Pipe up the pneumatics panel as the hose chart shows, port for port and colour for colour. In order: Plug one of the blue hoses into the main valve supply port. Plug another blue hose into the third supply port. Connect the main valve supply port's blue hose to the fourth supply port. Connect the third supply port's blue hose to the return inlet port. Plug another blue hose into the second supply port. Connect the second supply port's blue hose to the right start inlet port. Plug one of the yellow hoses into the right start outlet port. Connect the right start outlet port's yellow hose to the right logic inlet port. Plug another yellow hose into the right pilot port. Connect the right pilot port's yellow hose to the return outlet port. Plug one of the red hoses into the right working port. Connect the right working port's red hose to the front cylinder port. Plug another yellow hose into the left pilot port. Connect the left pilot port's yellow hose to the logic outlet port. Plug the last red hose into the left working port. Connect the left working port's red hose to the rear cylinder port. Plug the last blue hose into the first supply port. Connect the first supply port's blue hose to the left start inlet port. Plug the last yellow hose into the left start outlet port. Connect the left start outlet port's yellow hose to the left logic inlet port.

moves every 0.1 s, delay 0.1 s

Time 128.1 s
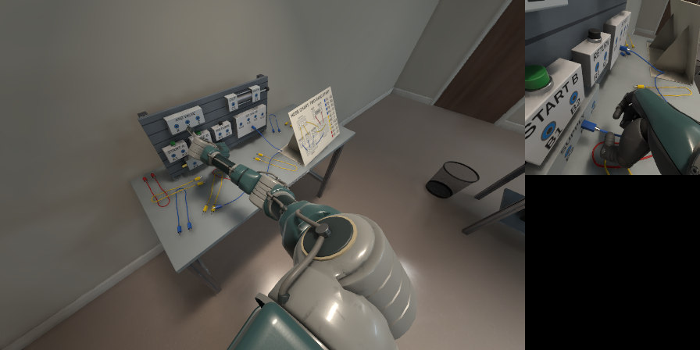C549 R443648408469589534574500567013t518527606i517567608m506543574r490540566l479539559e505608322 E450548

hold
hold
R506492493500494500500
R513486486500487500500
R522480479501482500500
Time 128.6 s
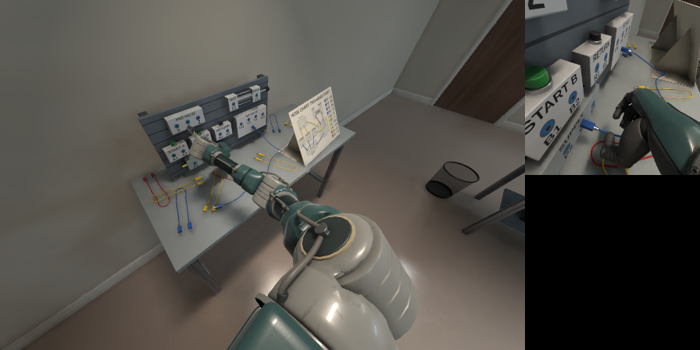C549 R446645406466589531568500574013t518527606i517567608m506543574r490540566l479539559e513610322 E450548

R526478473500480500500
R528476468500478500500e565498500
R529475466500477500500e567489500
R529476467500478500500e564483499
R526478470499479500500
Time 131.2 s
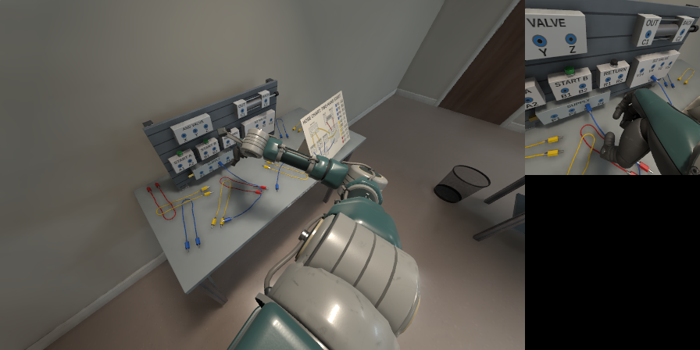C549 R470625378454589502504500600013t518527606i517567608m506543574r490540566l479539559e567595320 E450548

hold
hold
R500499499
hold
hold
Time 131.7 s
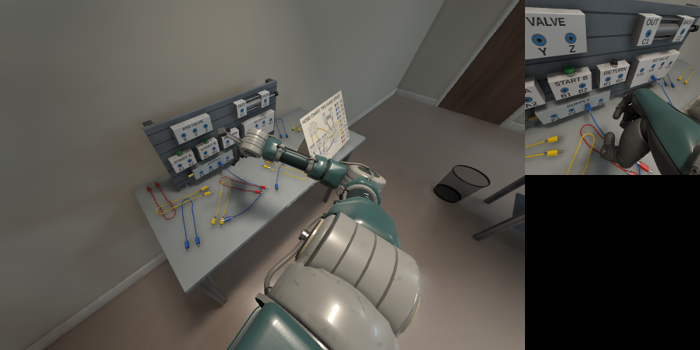C549 R469625378454589502504500600013t518527606i517567608m506543574r490540566l479539559e567596320 E450548

hold
R505499500500493500500t500499500i500501500
R512500501500485499500
R525509504500480499500
R533519505500477500500
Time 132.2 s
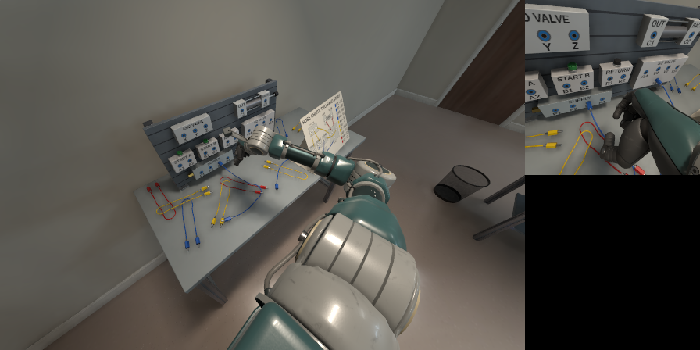C549 R475627379456590493486501599015t518526606i517568608m506543574r490540566l479539559e574588319 E450548

R537524506500477500500
R537524507501478500500
R537525507501479500500
R537525507501479500500
R537525507501478500500
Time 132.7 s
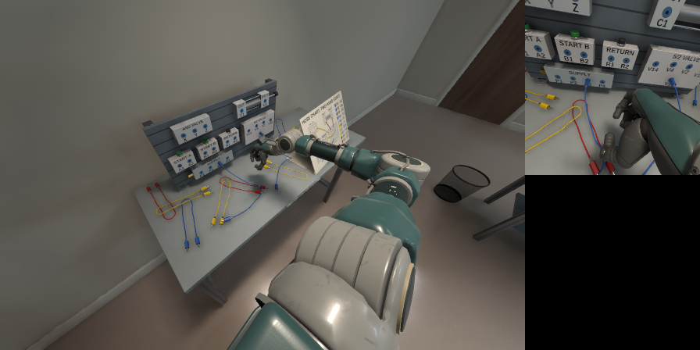C549 R495641383462590477449501586015t518526606i517568608m506543574r490540566l479539559e582582315 E450548

R539527506501476500500
R541530505501475499500
R538529505501476499500
R533527505501478500500
R524525503501482500500
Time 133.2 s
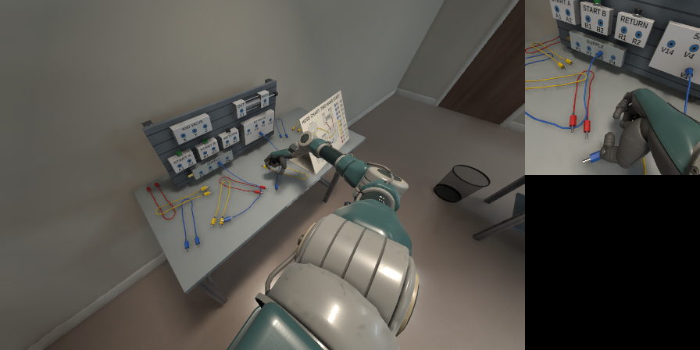C549 R515656386475590464418501558015t518526606i517568608m506543574r490540566l479539559e572594316 E450548

R514525500501486499500
R506516499501492499500
R502506498
hold
hold
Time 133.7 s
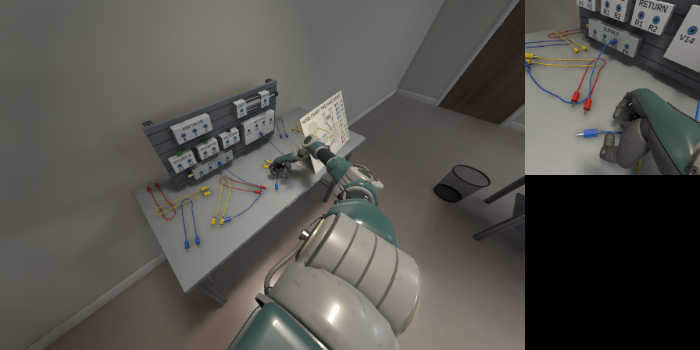C549 R519663387480590461411500546015t518526606i517568608m506543574r490540566l479539559e565598319 E450548

hold
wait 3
R500499497
hold
hold
hold
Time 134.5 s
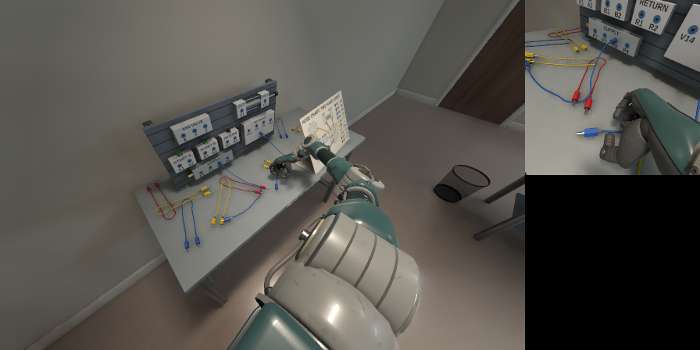C549 R519663386480590461411501546015t518526606i517568608m506543574r490540566l479539559e566598319 E450548

R497503493500493500500
R495507487500487500500
R493510482499484500500
R494512481500484500500
R495515485500487500500
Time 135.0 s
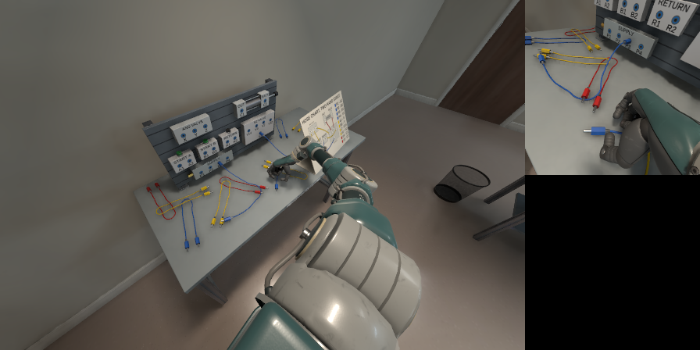C549 R517667381488590458404501530015t518526606i517568608m506543574r490540566l479539559e560600321 E450548

R497518489500490500500
R498516493
R499513496
R500506498
Rt499500500
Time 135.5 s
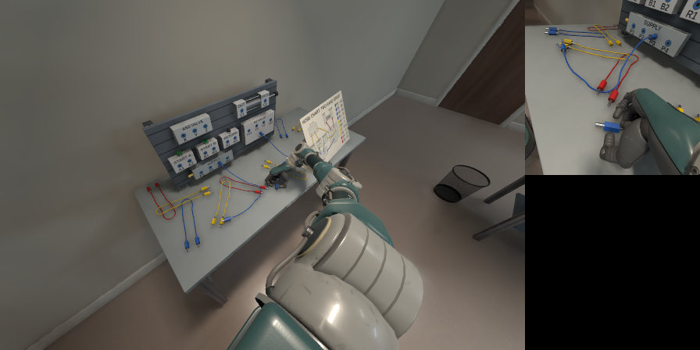C549 R516674378492590456402500518015t519526606i518567607m506543574r490540566l479539559e553602323 E450548

hold
Rt498500501
Rt499503501i500498501
Rt499505501i500496501
R500503497t499505500i500495500
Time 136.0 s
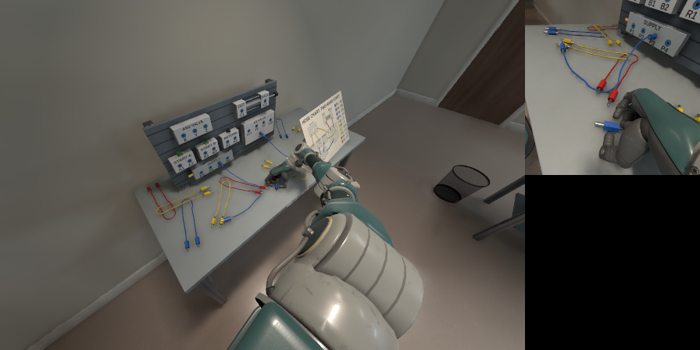C549 R516674379492590457402500518014t519526606i518567607m506543574r490540566l479539559e553602324 E450548

Ri500495500
Ri500495500
R501503497t499502500
Rt499502500i501496500
Rt499503501i501496501
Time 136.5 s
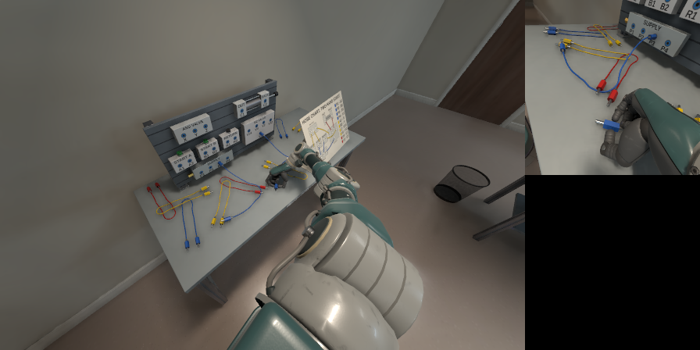C549 R516674379492590457402500518007t519531606i518561607m506543574r490540566l479539559e553602324 E450548

Rt499499501i500498501
Rt499503499i500498499m500500499
Rt499507496i500494496m500500497r500500497l501500497
Rt500511495i502491495
Rt500509496m500500497r500500497
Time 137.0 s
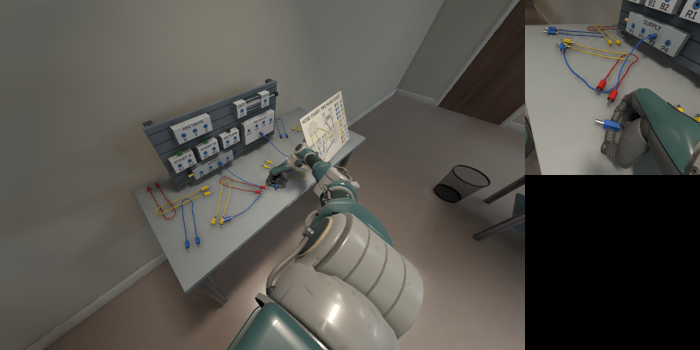C549 R516675379492590457402500518003t519533605i518559606m506543572r490540564l479539558e553602324 E450548

Rt500510496i502491496m500500497r500500497l501500498
Rm500500497l500500498
Rm500500497r500500497l500500498
Rm500500497r500500497l500500498
Rt500511495i501488495m500500497l500501498
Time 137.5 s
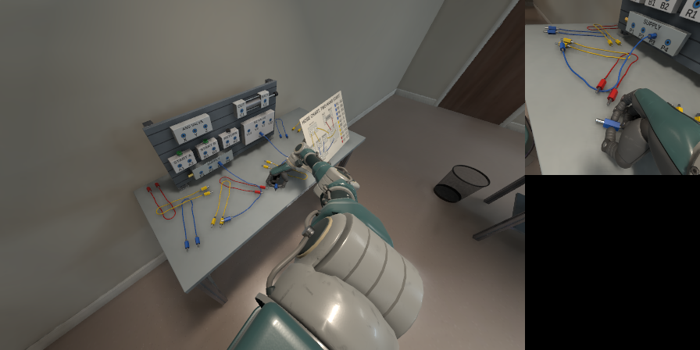C549 R516675379492590457402501518002t519534605i520559606m506544568r490540560l479539555e553602324 E450548

Rt501517491i502483491m500500497r500501498l500501498
Rt501518490i503482490r500501498
Rt501519489i503482490m500501498l500501498
Rt501520489r500501499
hold
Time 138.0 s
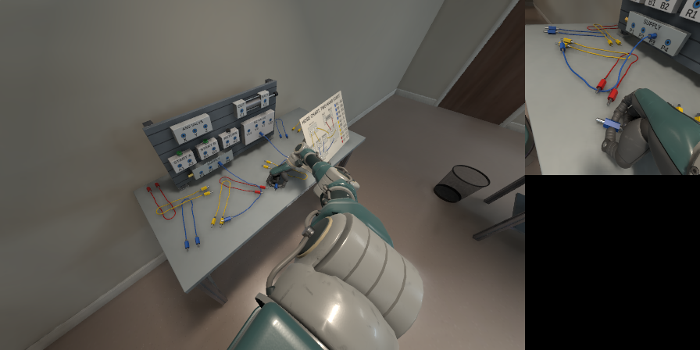C549 R516675379493590457402501518002t519534605i519557606m506544564r490541557l478541552e553602324 E450548

hold
R503493494500502500500t501517491i503485492m500501499r499501499l500501500
R504483492500506500500t500515492i502487493
R501476494500512500500t501513493i502489495r500501499
R495477496500517500500t501510495i501492497r500501499
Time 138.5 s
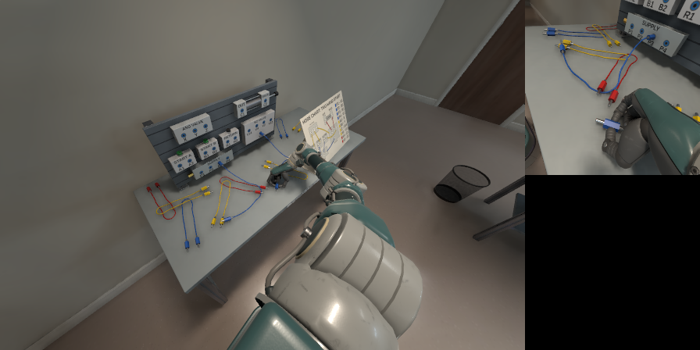C549 R517671377490590457403501524002t518534606i520557607m506545563r490542556l478542551e564601318 E450548

R488482500499523500500t501508496i499493497e529492485
R482486503499527500500t501507496i500495498
R478489506500531501500t501506496
R476490507500534501500t501507496
R477491507500532500500t501508495i501493497
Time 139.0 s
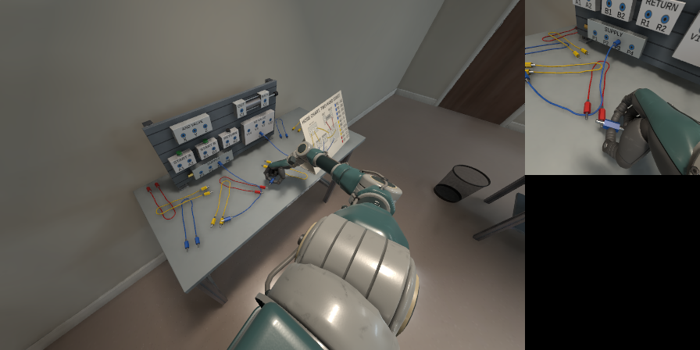C549 R508663379472590466424501565003t518534607i518558607m506546563r490543556l478542551e577596311 E450548

R478493506500529500500t501509495i501492497
R479495505500527500500t502511494i502491496
R480494504500525501500i502490495e500493504
R480494504500524501500t502512494e495514496
R480495504500525501500t501509495i501493497e488533489
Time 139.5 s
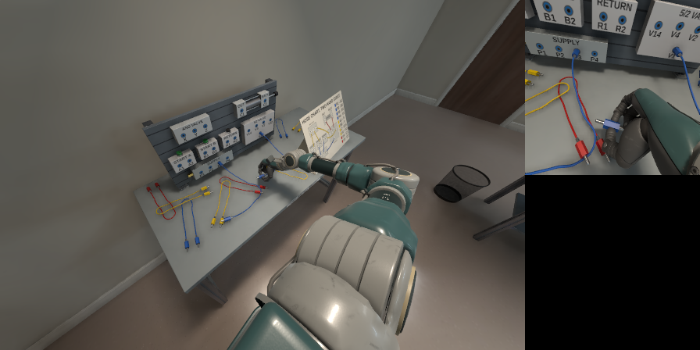C549 R498660383460590482461501592003t519534606i519558607m506546563r490543556l478542551e580590312 E450548

R478494506500528500500t501510495i501492497e478547484
R476493507501532500500t501512494i501491496
R474493508501535500500i502490496
R472494509501536500500
R471494509500535499500
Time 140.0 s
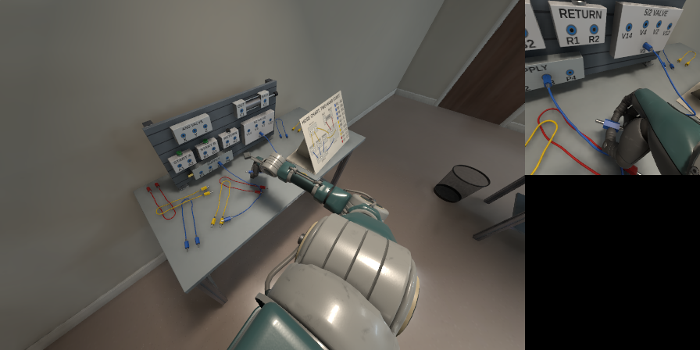C549 R484656389455589508519500598003t518534606i519558607m506546563r490543556l478542551e560618304 E450548

R472495510500533499500i501490495
R473497510500529499500
R475499511500525499500e443505510
R476501514500518500500e451498512
R477504517500513500500t502511494i501492496e458494512
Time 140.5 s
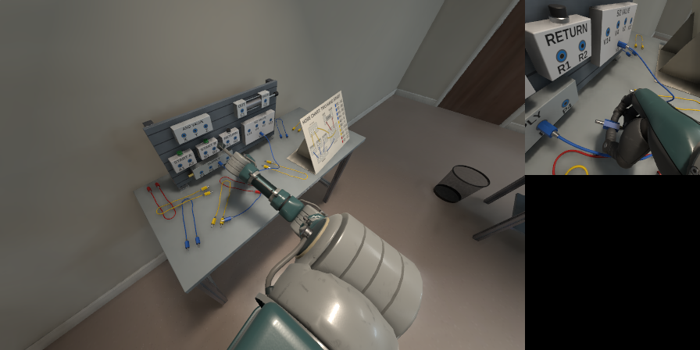C549 R470655396466589530566500575003t518534607i519557608m506546563r490543556l478542551e529625307 E450548

R481506516500508500500t502507496i500495498
R486505513t502509496i501494498
R493502506t502510495i501493497
Rt501509495i501494497
Rt501506497i501496498
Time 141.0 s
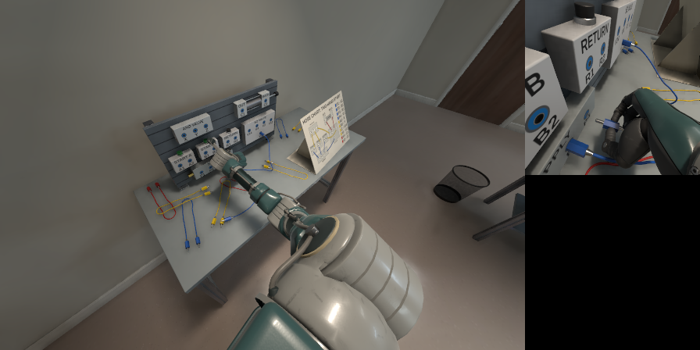C549 R463657402469589533573500569003t519534607i518558608m506546563r490543556l478542551e519622310 E450548

hold
hold
hold
R500500499
R501500499500501500500
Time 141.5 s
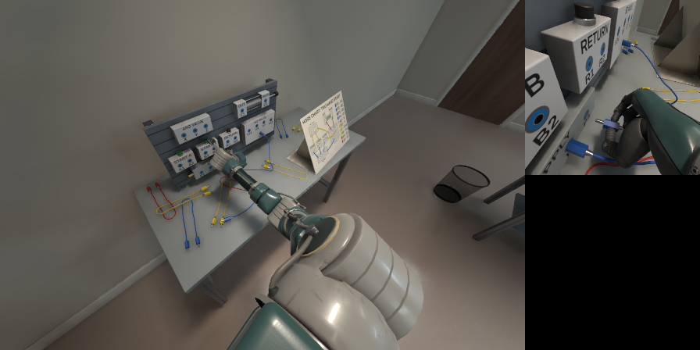C549 R463657402469589533573500569004t519533607i519558608m506546563r490543556l478542551e519622310 E450548

hold
R500499499
hold
hold
R496498503501503500500
R492498507501505500500
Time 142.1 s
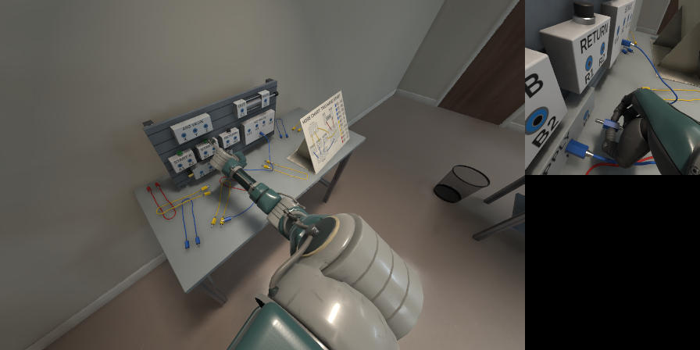C549 R462657403470589534574500567004t519533607i519559608m506546563r490543556l478542551e517622311 E450548

R492498507501504500500
R496499504
R499499501
R499498500
R498499500
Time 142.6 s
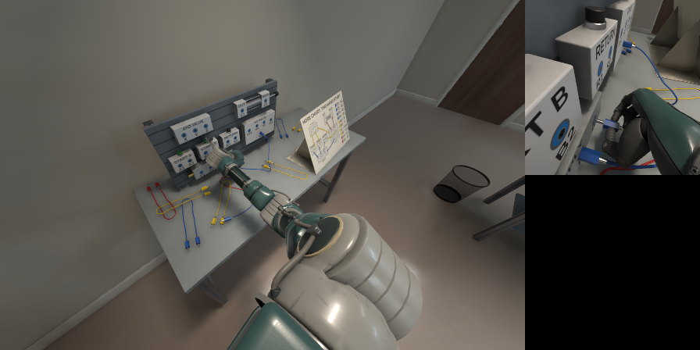C549 R460657406471589536577499564004t519533607i519559608m506546563r490543556l478542551e513620312 E450548

R498499501
R498499501
hold
hold
hold
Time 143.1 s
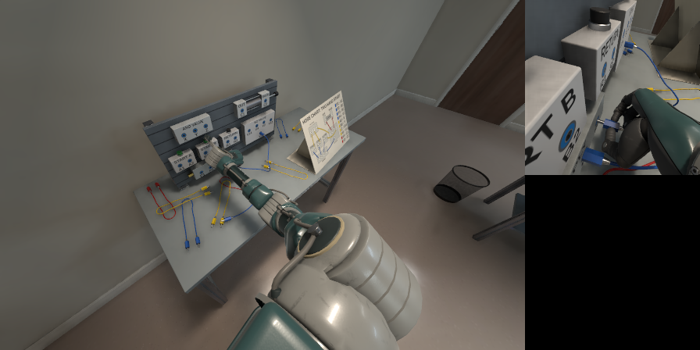C549 R459657407471589536576499564004t519534606i519559608m506546563r490543556l478542551e512620313 E450548

R498498500t502508496i501493497
R497498502t502509495i501492496
R497498502t502510495i502491496
R496497503t502512494i502489495
R496497503t502514493i502488494
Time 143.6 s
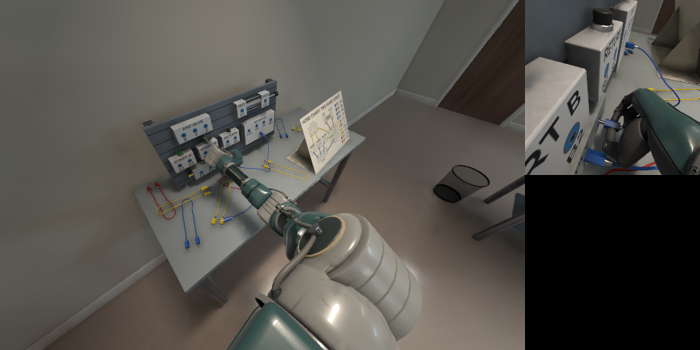C549 R458657408471589536577499564003t518534606i519558607m506546563r490543556l478542551e511619314 E450548

R495498503t503516492i502486493
Rt504518490i503485492
Rt504519489i503484491
hold
hold
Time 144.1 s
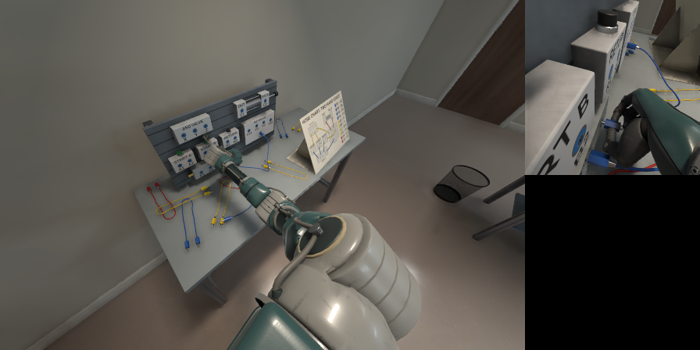C549 R458657409471589536577499564002t518534606i519558607m506546563r490543556l478542551e510618314 E450548

R498497500
Rt504516491i502486492
R498497499t502507496i501494497
R499497498t500499500i500499500
R500498498t500499500i500501500
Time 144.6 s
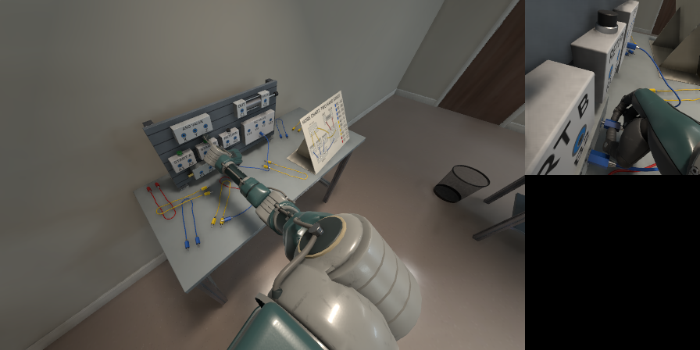C549 R458656408471589536577499564003t518534606i519558608m506546563r490543556l478542551e510618314 E450548

R501498496t500498500i500501500
R506499491500498500500t500497500i500502499
R512500487500495500500t500496500i500502499
R511500488i500502499
R505499494500498500500t500499500
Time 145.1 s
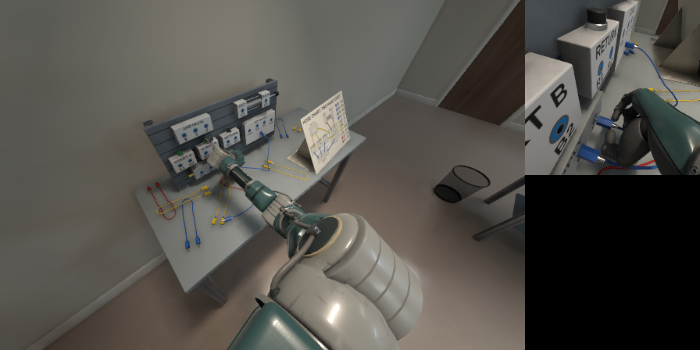C549 R461656404469589534574499568009t518530606i519562607m506546563r490543556l478542551e517622311 E450548

Rt500501500i499502500m500499505r500499502l500500502
R500500500m500499506r500498506l501498505
Rm500500506r500499505l501497505
Rm500500506r500499503l501498505
Rm500499505r500498503l500500503
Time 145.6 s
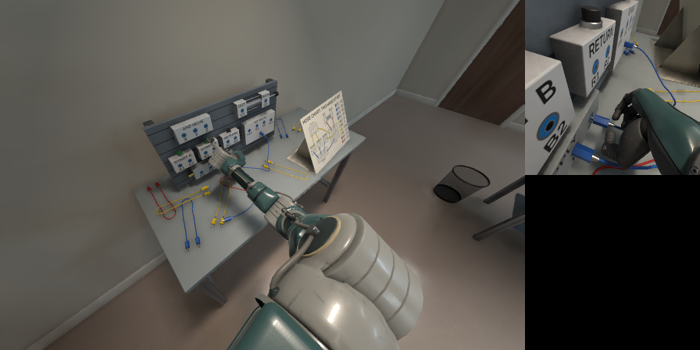C549 R461657404469589534573500568009t518531606i518564607m506545570r490541561l479539556e517622311 E450548

R501499498m500499504r500498503l500500502
R501499499r500499503l500500502
R501499499
Rm500500501r500501502
hold
Rt500504500i500496501
